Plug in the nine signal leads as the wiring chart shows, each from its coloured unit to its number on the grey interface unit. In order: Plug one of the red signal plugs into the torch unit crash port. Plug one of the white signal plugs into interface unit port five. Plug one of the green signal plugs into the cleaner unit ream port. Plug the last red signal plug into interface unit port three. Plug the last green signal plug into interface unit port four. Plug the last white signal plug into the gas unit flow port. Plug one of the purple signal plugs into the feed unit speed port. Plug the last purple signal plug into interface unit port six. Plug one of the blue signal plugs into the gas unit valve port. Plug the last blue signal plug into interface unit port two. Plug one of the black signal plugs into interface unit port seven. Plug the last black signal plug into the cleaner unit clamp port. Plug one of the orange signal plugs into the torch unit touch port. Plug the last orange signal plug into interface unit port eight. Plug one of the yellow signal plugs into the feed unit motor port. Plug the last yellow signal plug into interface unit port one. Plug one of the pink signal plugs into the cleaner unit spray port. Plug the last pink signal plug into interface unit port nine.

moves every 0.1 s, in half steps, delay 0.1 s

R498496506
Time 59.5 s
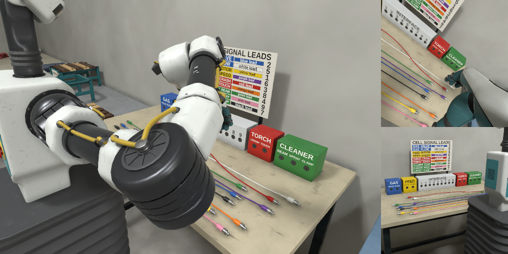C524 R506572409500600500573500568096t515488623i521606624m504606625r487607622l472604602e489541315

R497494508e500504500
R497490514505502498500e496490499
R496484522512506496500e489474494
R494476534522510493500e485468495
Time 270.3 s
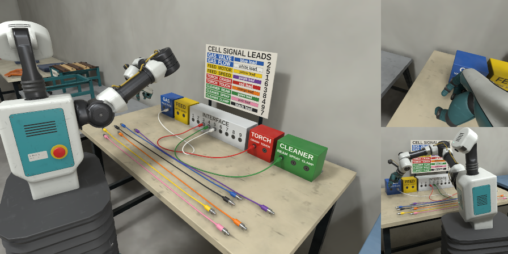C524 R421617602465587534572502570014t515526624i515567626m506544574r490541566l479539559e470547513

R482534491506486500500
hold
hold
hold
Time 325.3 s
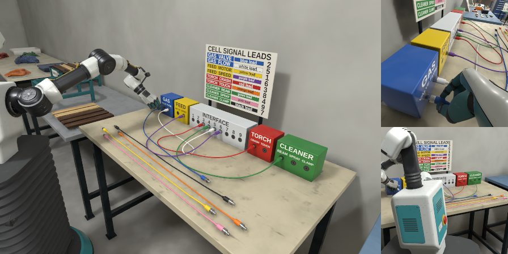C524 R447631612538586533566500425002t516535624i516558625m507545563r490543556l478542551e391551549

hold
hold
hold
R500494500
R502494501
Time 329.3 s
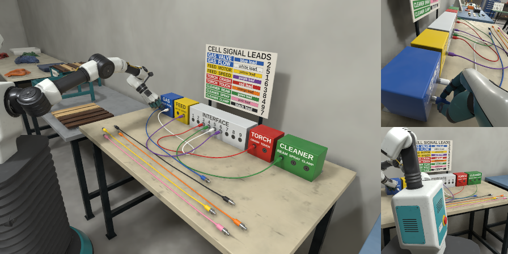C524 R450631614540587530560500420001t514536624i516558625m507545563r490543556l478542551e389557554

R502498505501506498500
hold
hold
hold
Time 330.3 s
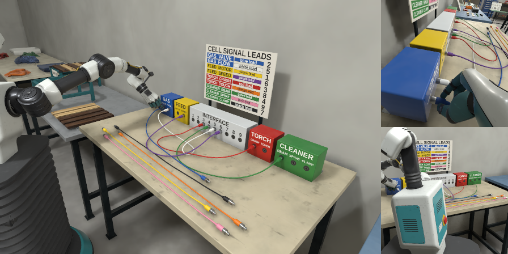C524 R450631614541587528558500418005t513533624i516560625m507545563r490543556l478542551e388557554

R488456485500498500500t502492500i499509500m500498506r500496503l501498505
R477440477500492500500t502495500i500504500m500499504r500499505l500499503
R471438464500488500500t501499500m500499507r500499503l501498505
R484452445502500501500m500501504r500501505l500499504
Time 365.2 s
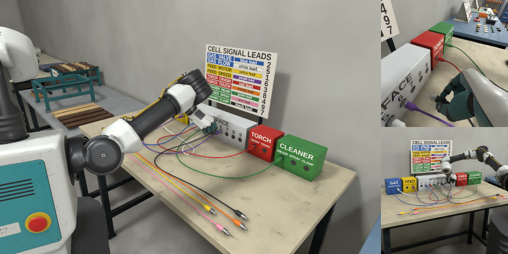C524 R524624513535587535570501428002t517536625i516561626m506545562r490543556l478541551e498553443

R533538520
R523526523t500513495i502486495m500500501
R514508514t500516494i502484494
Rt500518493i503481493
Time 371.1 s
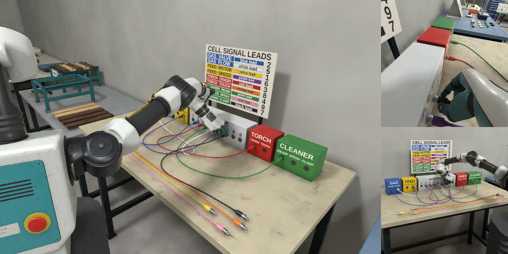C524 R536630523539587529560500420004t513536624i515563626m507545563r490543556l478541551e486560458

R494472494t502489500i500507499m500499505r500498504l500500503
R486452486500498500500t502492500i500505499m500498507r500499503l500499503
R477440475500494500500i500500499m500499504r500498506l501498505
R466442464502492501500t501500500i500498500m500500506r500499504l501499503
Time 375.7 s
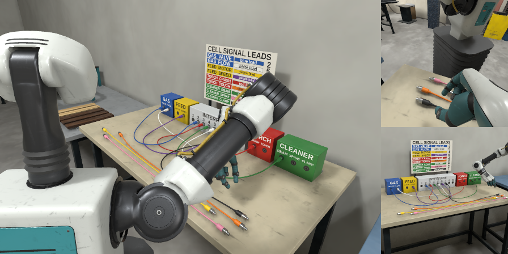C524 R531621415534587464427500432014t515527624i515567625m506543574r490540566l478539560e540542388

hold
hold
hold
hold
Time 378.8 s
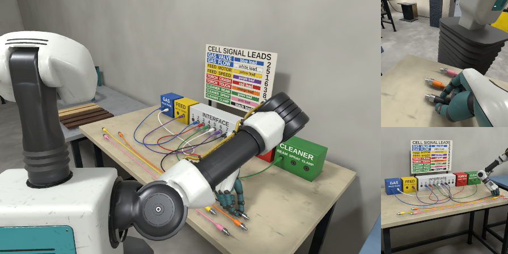C524 R536641407535586464428500431003t517534624i516560625m506544573r490540565l479539559e547552386

R498496495t500516495i502485495m500500497r500500497l501501497
Rt500509497i502491497m500500497r500500497l501500497
Rm500500497r500500497l500500498
R499496497m500500497r500500497l500500498
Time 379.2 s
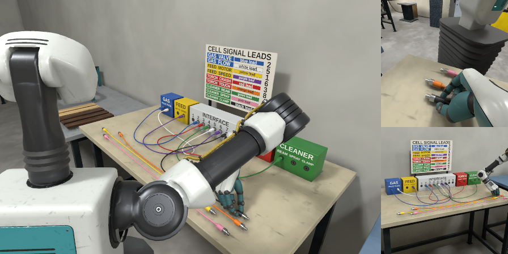C524 R535641406535586464428500431003t516535624i516560625m506544570r490540561l479540555e547552385

R499494497m500500497l500500498
Rm500500497r500501497l500501498
hold
Rm500500497l500501498
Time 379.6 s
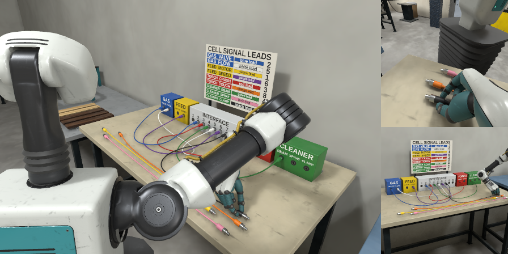C524 R536641406535586464428500431003t516535624i516560625m506544566r490540558l479540553e548552385

hold
Rm500501498r499501499l500501499
hold
hold
R497474497t501510497m500500499r500502499
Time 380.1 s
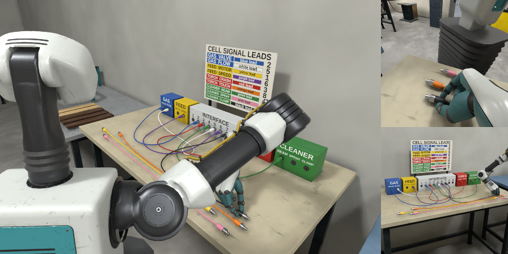C524 R536641406535586464428500431003t516535624i516560625m507545563r490542557l478541551e547552385

R500450500500498500500
R513432505500488500500
R529434513501474498500
R552448527501454498500t501511497i501489497
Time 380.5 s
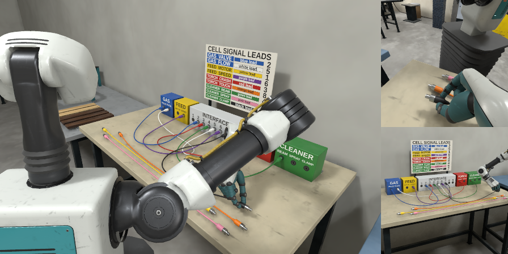C524 R539630408538587467434500425003t516535624i516560625m507545563r490543556l478541551e547548382

R572466541500438500500t502513496i502487496
R580478548498430499500t502516495i502485495
R580482548499428497500t502518494i503482493
R583482547501426498500t502520492i503480491
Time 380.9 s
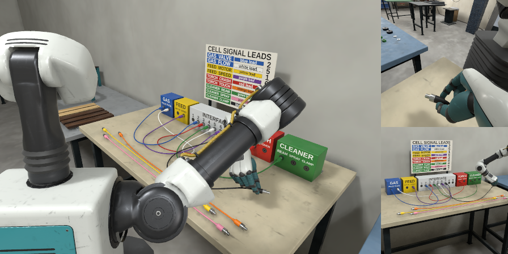C524 R555625418548587488475500403002t517535624i516560625m507545562r490543556l478541551e542543386

R585484546500426500500t503522491i504478490
R587488547500426500500
R590492550501424498500t502522491i504479491
R592494550501426498500
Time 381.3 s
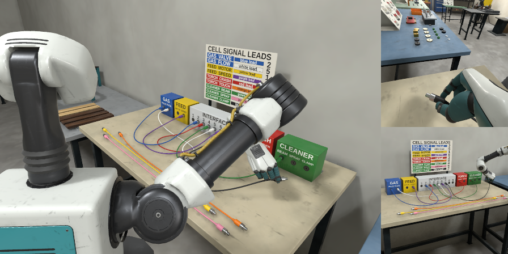C524 R573623429548587513526500403002t518536624i516559625m507545562r490543556l478541551e544542382

R593494549501428498500
R581496542501438498500
R563498531501448498500
R534498517501468498500
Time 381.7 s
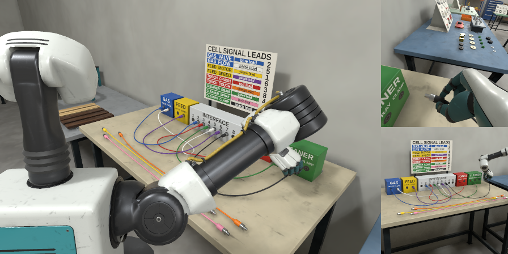C524 R590623438538587532565500424002t517536624i518559625m507545562r490543556l478541551e552547372

R511498506
Rt501518493i501481492
Rt501511497i500488496
Rt501508497i500491497
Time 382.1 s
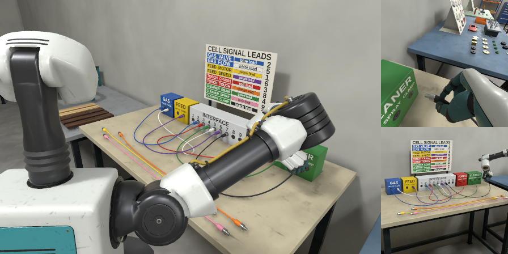C524 R591623440536587534569500428002t517535624i516559625m507545562r490543556l478541551e553548371

hold
hold
R499496496
hold
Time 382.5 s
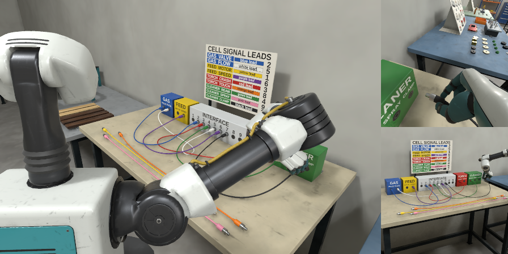C524 R592623439536587534569500427003t518534624i516559625m507545562r490543556l478541551e553548371

hold
hold
R506514506502498501500
R515532516502496501500
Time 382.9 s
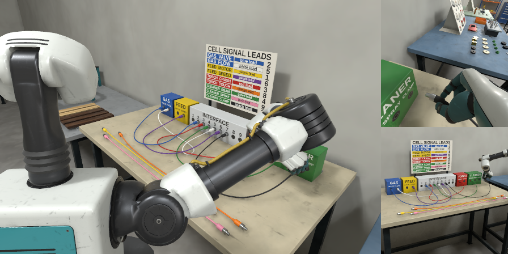C524 R592624440536586535569500428003t518534624i516559625m507545562r490543556l478541551e553548371

R523534523500496500500
R523522523500496500500t500512496i502488496
R514510514t500514496i502486495
Rt501517495i503484494
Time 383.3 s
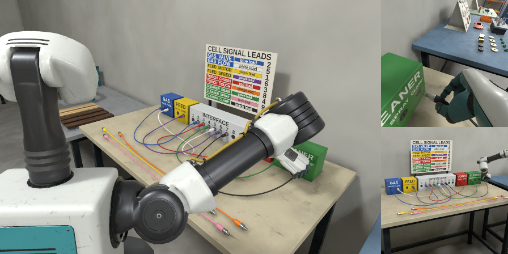C524 R597630445535587536571501429003t517535624i516559625m507545562r490543556l478541551e550550378

Rt500509498i502491497
hold
hold
Rt500509497
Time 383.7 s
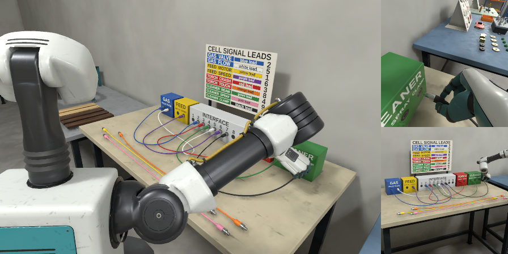C524 R597630444535587536571501430003t517535624i516560625m507545562r490543556l478541551e551550378

R500496500
R505496504501502498500
R510496508
R509496510500502500500
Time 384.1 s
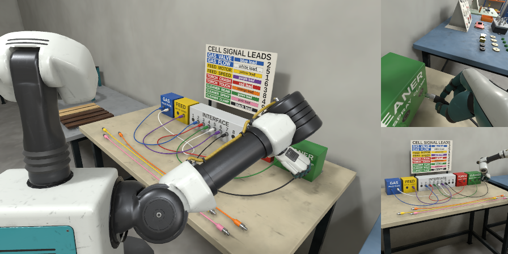C524 R598630446536586536570500429003t517534624i516559625m507545562r490543556l478541551e550550380

R506494506
R505494504
R502496501
R502496501
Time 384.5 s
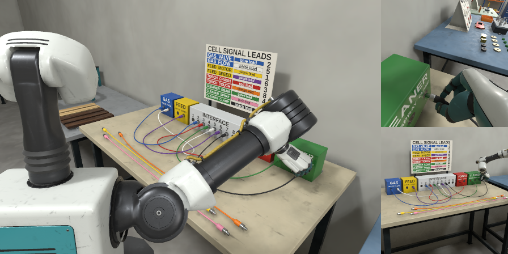C524 R600630447536587535570501429003t517534624i516559625m507545562r490543556l478541551e549550381

R501494503
R501494503
R502494501
Rt501511496i501488496
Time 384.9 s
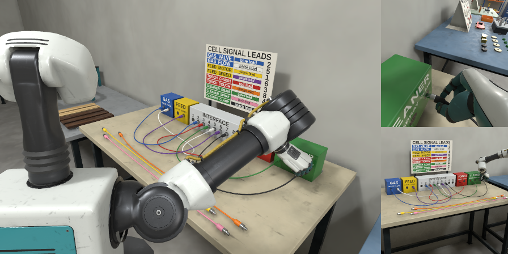C524 R600630448535587535570501429003t516535624i516560625m507545562r490543556l478541551e548550382

Rt502514495i502485494
Rt502516494i502483493
R500496500t503518493i504481492
Rt503521492i504479491
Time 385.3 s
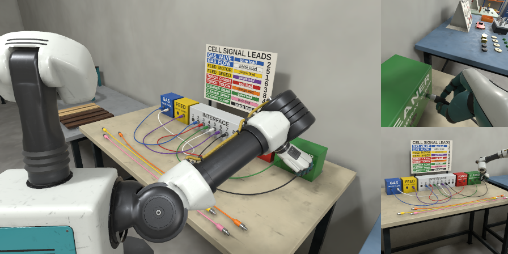C524 R600630448535587535570501429002t516535624i516559625m507545562r490543556l478541551e548550382

R495496496i504478491
R487494489
R484494486
Rt502515495i501485494
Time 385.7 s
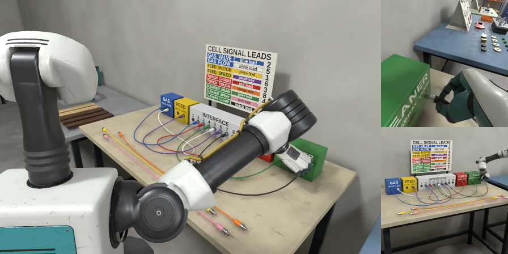C524 R599630446536586536570501429002t517535624i518559625m507545562r490543556l478541551e549549380

Rt501509498i499491497
Rt501509497
hold
Rt502510497i501491497
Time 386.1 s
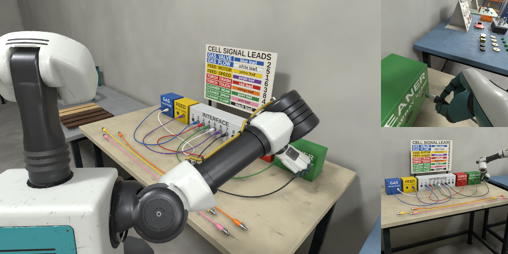C524 R598630446536586536570501429003t517534624i516559625m507545562r490543556l478541551e549549380

hold
R500494500501502498500
R501490503
R501492503500502500500
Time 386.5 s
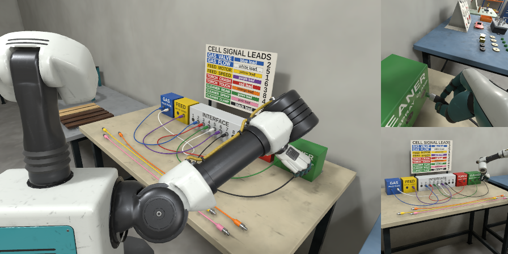C524 R599630447537586535569500428003t518534624i516559625m507545562r490543556l478541551e549549381

R501494503
R502496501
R502494501t499510497
R502496501
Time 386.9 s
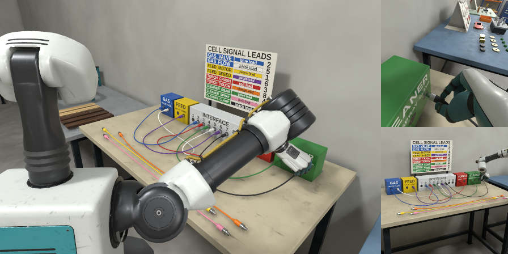C524 R599629447536586535569500428003t518534624i516559625m507545562r490543556l478541551e548549382

R502496501
R502496501
R502496501
hold
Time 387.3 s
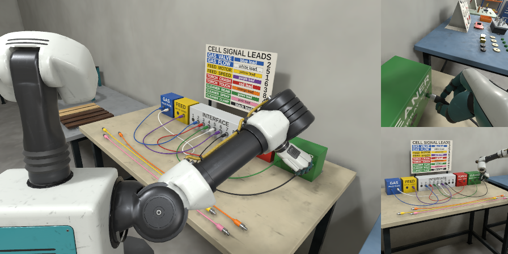C524 R600629448536586535569500428003t516535624i516559625m507545562r490543556l478541551e548550383

Rt502512496i502488496
R500496500t502514495i502486494
Rt503516494i503483493
Rt503518493i504481492
R495496496t503522491i504478491
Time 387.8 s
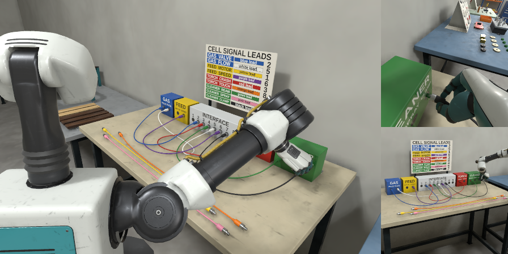C524 R600629448536586535569500428002t516535624i516559625m507545562r490543556l478541551e548550383

R487498489
R486498486t502521492
R489496490t502514495i499485494
Rt502508498i498491497
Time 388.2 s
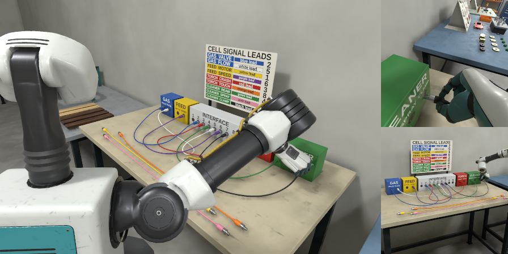C524 R598630447536586535569500428002t516535624i519558625m507545562r490543556l478541551e549549381

hold
R497496497t503510497i501492497
Ri501492497
R501498496500498500500
